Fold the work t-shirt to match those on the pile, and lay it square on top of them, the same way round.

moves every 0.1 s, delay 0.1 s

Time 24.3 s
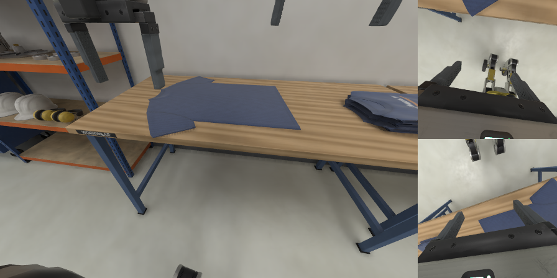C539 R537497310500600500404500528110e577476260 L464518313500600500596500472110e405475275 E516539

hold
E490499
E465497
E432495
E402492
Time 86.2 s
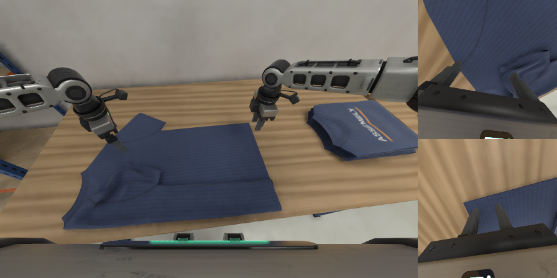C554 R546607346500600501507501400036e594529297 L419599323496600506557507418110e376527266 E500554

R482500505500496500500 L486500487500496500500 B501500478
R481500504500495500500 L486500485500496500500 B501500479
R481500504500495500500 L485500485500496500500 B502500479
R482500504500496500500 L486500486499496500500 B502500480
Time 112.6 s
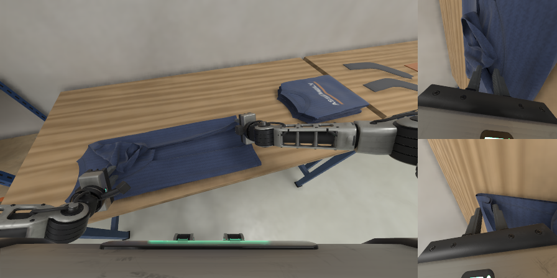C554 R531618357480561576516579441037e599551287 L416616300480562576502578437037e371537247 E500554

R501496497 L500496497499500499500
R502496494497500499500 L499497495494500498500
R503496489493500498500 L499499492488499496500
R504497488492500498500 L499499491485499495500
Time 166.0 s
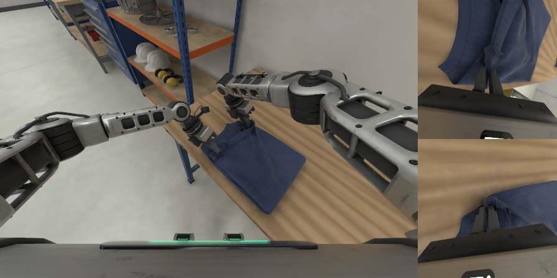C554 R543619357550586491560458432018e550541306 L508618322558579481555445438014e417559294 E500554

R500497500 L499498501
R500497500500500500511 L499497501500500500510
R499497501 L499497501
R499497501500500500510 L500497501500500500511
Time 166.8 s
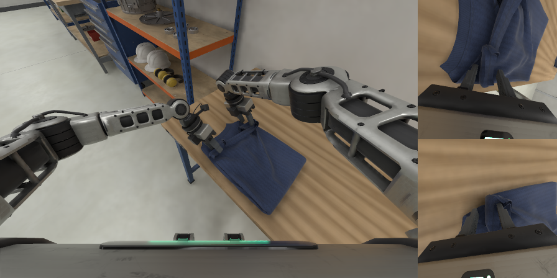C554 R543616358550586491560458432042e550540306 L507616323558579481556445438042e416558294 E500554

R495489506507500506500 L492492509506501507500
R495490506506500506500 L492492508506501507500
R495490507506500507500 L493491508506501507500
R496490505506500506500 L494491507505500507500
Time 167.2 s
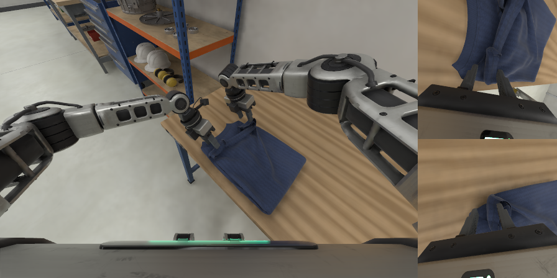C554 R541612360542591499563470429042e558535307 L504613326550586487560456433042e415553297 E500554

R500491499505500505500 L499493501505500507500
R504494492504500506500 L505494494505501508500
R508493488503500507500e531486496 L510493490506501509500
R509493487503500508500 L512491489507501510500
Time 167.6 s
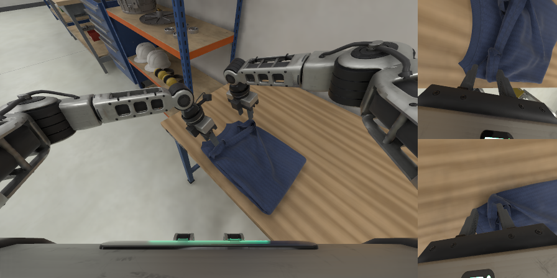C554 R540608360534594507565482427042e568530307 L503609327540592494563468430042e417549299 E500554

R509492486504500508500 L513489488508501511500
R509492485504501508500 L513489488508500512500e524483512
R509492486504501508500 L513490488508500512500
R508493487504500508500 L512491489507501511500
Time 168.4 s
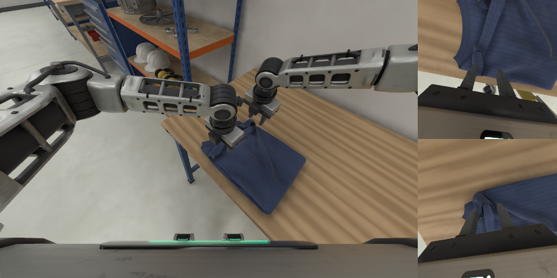C554 R547602348512598518567505426042e594523297 L513602318510598515567504426042e436538307 E500554

hold
hold
R501504498 L501506498
R502509497500500501487 L502512497500500501486
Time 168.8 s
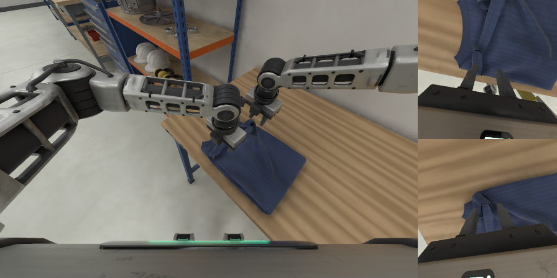C554 R547602348512598518567505426042e594523297 L514601317510598515567505426042e437538307 E500554

R504514497 L503515497
R505516496499500501474 L505516497500501501473
R504518495 L505517496
R505519495500500501490 L505517496500500501491
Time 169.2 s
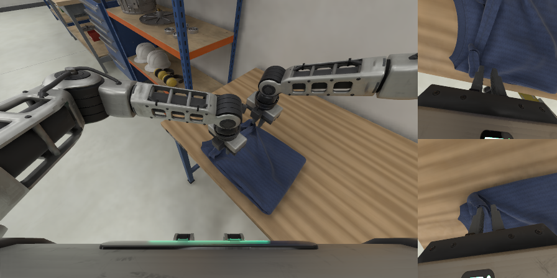C554 R549607346511598517567506426016e595526296 L515608316508599515566506425015e439542307 E500554

R505518495500500502500 L505518496500500502500
R505516496 L505517496
R503513496 L503515496
R502511496e501502499 L501512497499500501500
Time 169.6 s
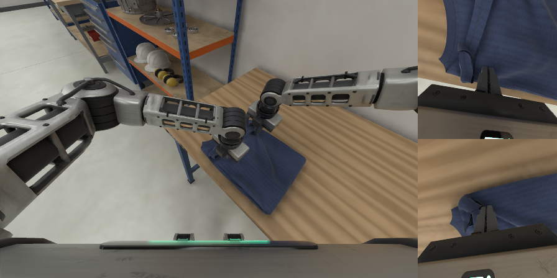C554 R551615344509598517566507426002e597530295 L517615314506599515566507425003e443546305 E500554

R501506498500500501500 L501506498
L501502499500500500500
R500500500
hold
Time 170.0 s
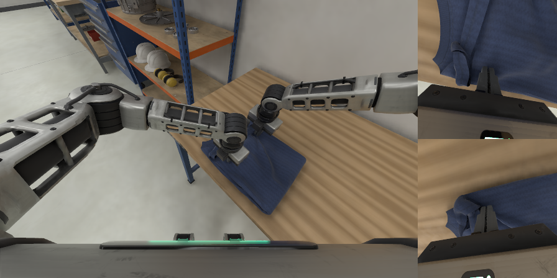C554 R551618343508598517566507425002e597531295 L518619313505599514566507425003e444548305 E500554

hold
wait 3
R500502501 L500501500
R500503501 L499502501
R500504500 L499503501
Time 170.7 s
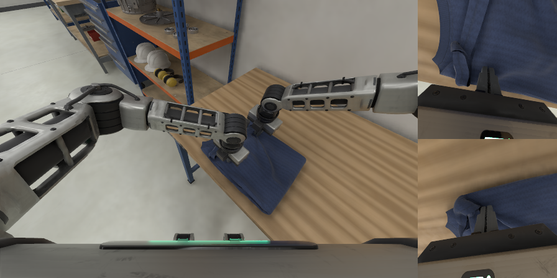C554 R551619343508598517566507425002e597531295 L518619313506599514566507425003e444548305 E500554

R499504500 L500503501
R499504501 L500504500500499500500e502498501
R500504501 L500504500e502498501
R500504501 L500503501e500500500
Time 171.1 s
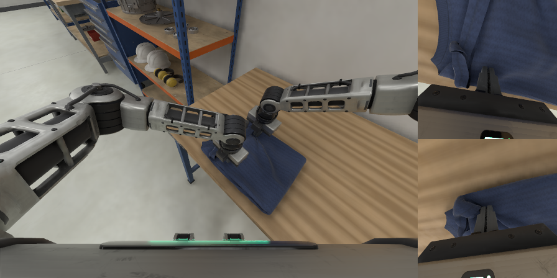C554 R551620344508598517566507426002e596532295 L517620314505599514566507426003e444548305 E500554

R500504501 L500503501e499503499
R500504500500500499500 L499504501e499503499
R501504500 L499504501
R501504501 L499504500
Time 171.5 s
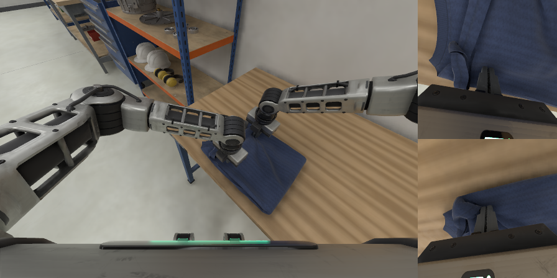C554 R551621344509598517566507426002e596533295 L517622314506599514566507426003e445548305 E500554

R500504501 L500504499
R500500500 L500500500
hold
hold
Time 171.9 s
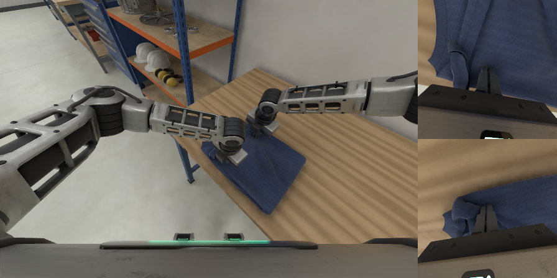C554 R551622344509598517566507426002e595533296 L517622314506599514567507426003e445549305 E500554

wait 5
R500502501
R500502501500500500509 L499501500500500500509
R499502503 L498501501
R498502504500500500514 L498501503500500500509
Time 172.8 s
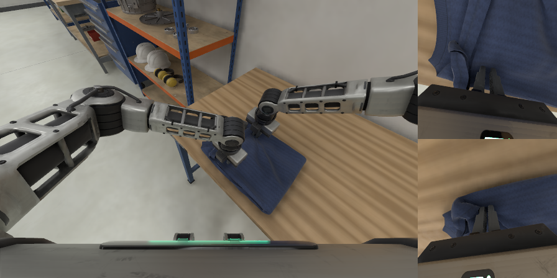C554 R551622344509598517566507426010e595533296 L517622314506599514567507426011e444549305 E500554

R497501504 L498501504
R496501503500500500509 L497501505500500500510
R496501504 L496501505
R497502504500500500509 L496501504500500500509
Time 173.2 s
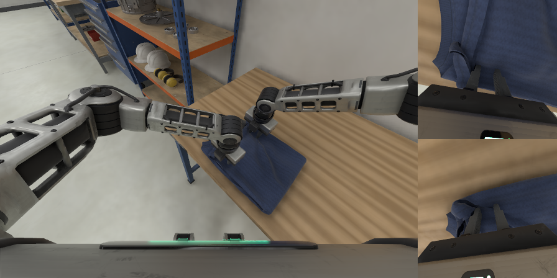C554 R550622346509598517566507425028e594533297 L516622316506599514567507426030e443548305 E500554

R496501505 L496501504
R496502504500500500510 L496501504500500500509
R496502504 L496501504
R497502503500500500509 L496501504500500500509
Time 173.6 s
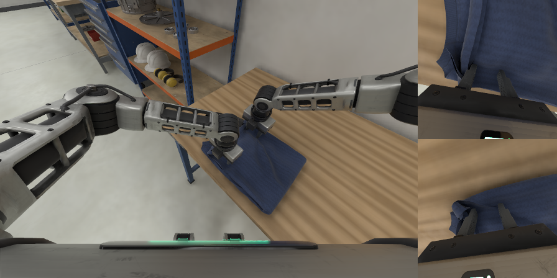C554 R548622348509598517566506425047e592534298 L514622317506599514567507426047e442548305 E500554

R496502504 L496501504
R496502503500500501509 L497501504500500500509
R495502503500500501500 L496501504
R496502503500500500509 L496501504500500500509
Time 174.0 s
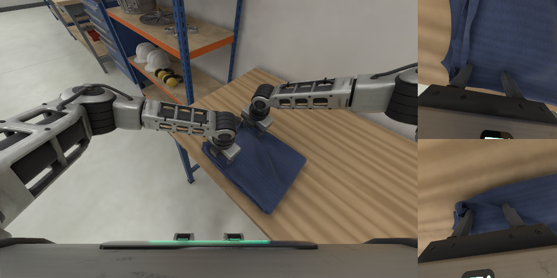C554 R547622349509598517566507425064e590534298 L513622319506599514567506426065e440548305 E500554

R496502504 L496501504
R497502504500500500510 L497501504500500501509
R496501504 L497501504
R495502504500500501509 L497501504500500500509
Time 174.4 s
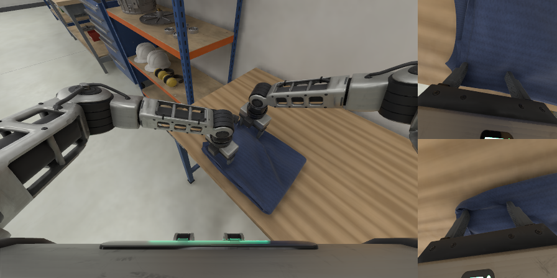C554 R545621351509598516566506425083e588534300 L511622320506599514567507426083e439548305 E500554

R495502504 L496501505
R497502504500500500509 L496501505501500500509
R497501505 L496501505
R497502504500500501509 L497501505500500501509
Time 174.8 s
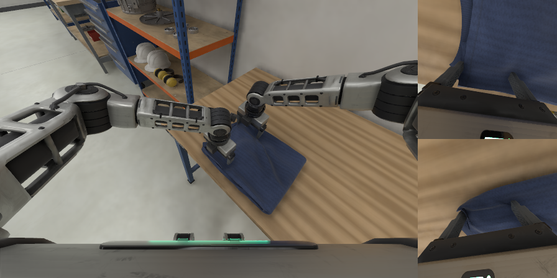C554 R544621352510598516566506425101e586535300 L510622322507599514567506426102e437547305 E500554

R496502505 L496500505
R497502504 L497500504
R497501503501500500500 L497501503
L499501502
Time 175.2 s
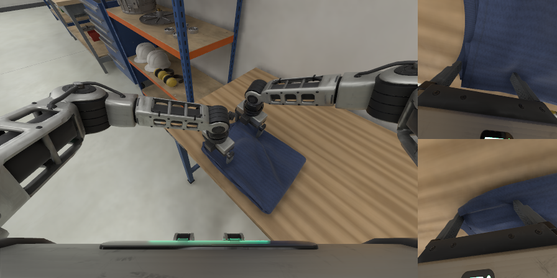C554 R543621354509598515566506425110e585535301 L508621324506599514567506426110e437547305 E500554

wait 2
R499502501
R499501501 L500500501
R498497502 L499496502
R497491503 L498491503
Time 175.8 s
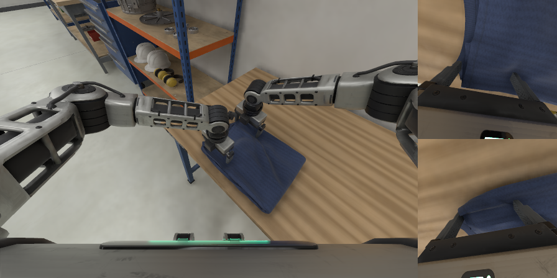C554 R542621354510598516566505425110e584535301 L508621324506599514567507426110e436547305 E500554

R497484503 L497485504
R498480502 L496481503
R500486499500503501500 L498486502500503500500
R504494496500505501500 L500494501500505500500
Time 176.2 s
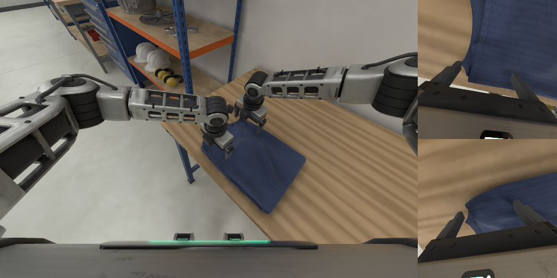C554 R541614355509598516566507425110e585532301 L507614325506599514566507426110e434544306 E500554

R507498493500506501500 L500497500500506501500
R508498491500508501500e509494496 L500497500500508501500e501493502
R510498489499510501500 L500498500500510501500
R511498488499511501500 L500498501499511501500
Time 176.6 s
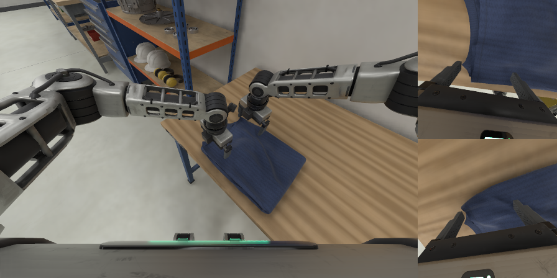C554 R544613352509598515557507418110e588530300 L507613325506599514557508419110e434541306 E500554

R511497486500511502500 L501498502499511501500
R511496484500512502500 L502497503500512501500
R512496482499513502500 L502497502500513502500
R512496481499514502500 L502497503499514502500
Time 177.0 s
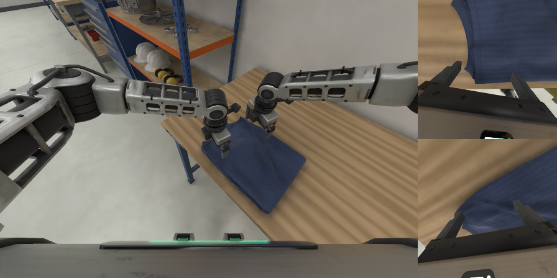C554 R549612345509599513541508409110e595529296 L507612326507599512542508409110e434540306 E500554

R511496481499515502500 L503496503499515501500
R510497480499516502500 L503496503500516501500
R511498479499516502500 L504497503500516502500
R511499478499516502500 L505497504499516502500
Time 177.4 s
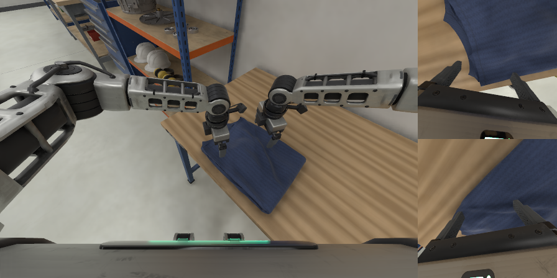C554 R554610336508599510518508402110e602528291 L508610327507599509519508402110e436539307 E500554

R511500477499516502500e514497487 L507498505499517502500
R510499477499517502500 L508499505499517502500
R508500477499517503500 L508500504499517502500
R506502477499517503500 L509500504500517502500
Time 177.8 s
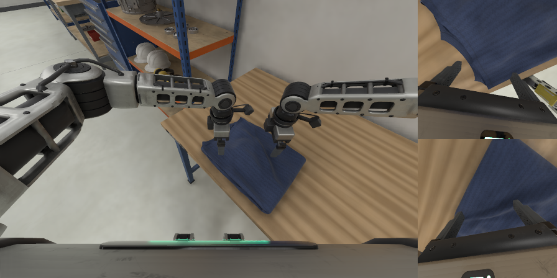C554 R559610326507599507492508401110e609528285 L512610330506600506493506400110e440538307 E500554

R505502478499516502500 L510500504500516501500
R505501478499516502500 L511500504499516501500
R503502478499516502500 L512501503499516502500
R502503479499516502500 L512501503500516502500
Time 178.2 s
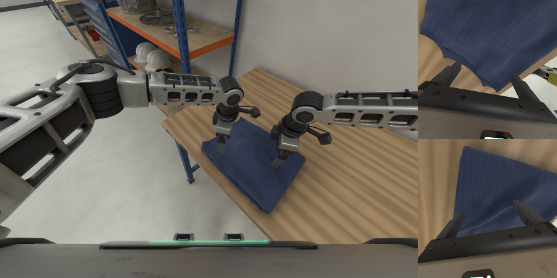C554 R561610316505600505467506406110e614529278 L516610331504600503468505406110e446538307 E500554

R502503481499515502500 L512501503500515501500e518498500
R502502482499514502500 L512501503500514501500
R501502483499513502500 L512502503500514501500
R500503485499513502500e505500492 L511502503500513502500
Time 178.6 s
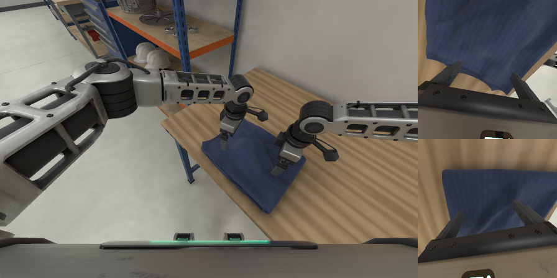C554 R562611307503600503446504416110e618530273 L521610333503600502447503416110e453538307 E500554

R500503486499512502500e504499493 L511502502500512502500
R499502488499511502500 L511502501499511501500
R498501489500509501500 L510503501499509500500
R499501491500508501500 L509503501500508500500
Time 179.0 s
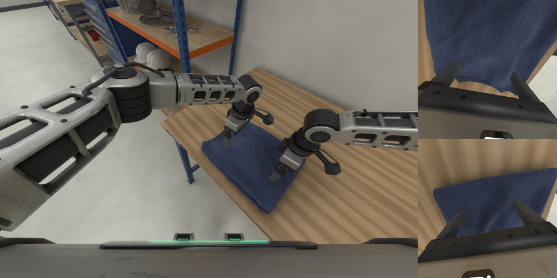C554 R561612301500600501432501427110e620530269 L526611333501600501432501427110e461539305 E500554

R499501492499507501500 L507502501500507501500
R499501493499505501500 L505501501500505501500
R500500496500503501500 L503500500500503500500
R500500499 L501500500
